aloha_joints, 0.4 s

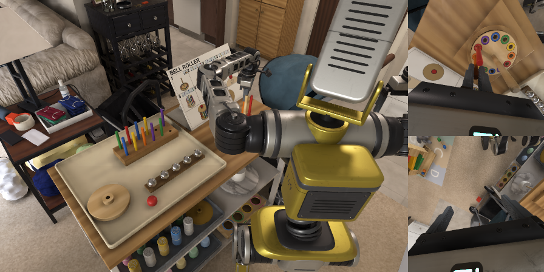R joints 51 84 -23 125 -76 114 -138, 298 -358 294, 0 0 -100, 0 100 0, 110. L joints 88 16 -95 56 -88 85 -66, 575 121 145, 0 0 -100, -96 27 0, 11. Torso joints 386. Base. Camera -483 281 858, 74 2 -67, 3 -100 0
[1.544, 0.286, -1.659, 0.976, -1.541, 1.477, -1.156, 0.10, 0.883, 1.474, -0.410, 2.189, -1.333, 1.991, -2.413, 1.00, 0.386, 0.000, 0.000, 0.000]

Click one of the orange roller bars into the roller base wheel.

[1.543, 0.285, -1.660, 0.973, -1.542, 1.476, -1.158, 0.23, 0.883, 1.474, -0.410, 2.189, -1.334, 1.991, -2.413, 1.00, 0.386, 0.000, 0.000, 0.000]
